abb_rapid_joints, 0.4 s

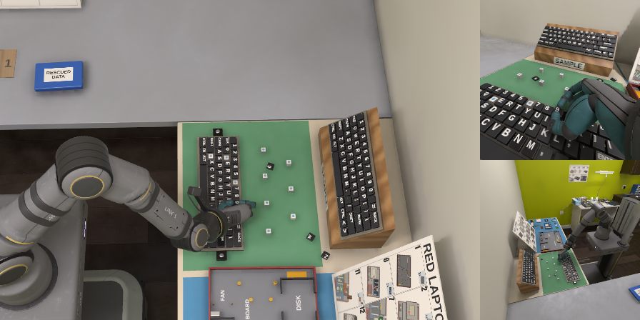R joints -30 44 -23 115 -48 -41 90, 519 180 18, 1 62 -78, 100 -2 0, 5, tips 15 26 91, 15 50 92, 6 37 55. Torso joints 530. Base. Camera 451 -389 1443, 5 43 -90, 100 -4 4
MoveAbsJ [-30.2,43.7,-22.9,114.7,-48.5,-40.9,90.2], vmax, fine, tool0;
g_MoveTo 5.3;
Set_thumb [14.7,25.5,90.9];
Set_index [15.2,50.0,92.4];
Set_middle [5.5,36.9,55.3];
Set_torso [530.0];
Set_base [0.0,0.0,0.0];

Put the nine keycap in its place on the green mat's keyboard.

MoveAbsJ [-30.2,45.0,-22.8,114.4,-46.7,-41.2,89.1], vmax, fine, tool0;
g_MoveTo 4.3;
Set_thumb [14.7,25.5,90.3];
Set_index [15.1,50.0,91.9];
Set_middle [5.5,37.2,55.5];
Set_base [0.0,-0.1,0.0];
